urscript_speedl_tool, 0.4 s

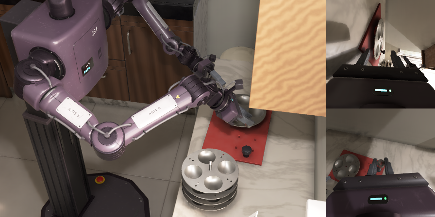R 231 1172 1171, 71 70 8, 12 -1 -99, 21. L 172 1332 1509, 60 21 -77, 13 -98 -17, 61. Base. Camera 1387, -3 69 72, 100 4 0

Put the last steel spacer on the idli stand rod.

speedl(in_tool([-0.104, 0.136, -0.144, -0.14, 0.03, 0.15]), a=5) # right
rq_move(231) # right
speedl(in_tool([0.000, 0.000, 0.000, 0.00, 0.00, 0.00]), a=5) # left
rq_move(113) # left
set_base([0.000, 0.000, 0.000])
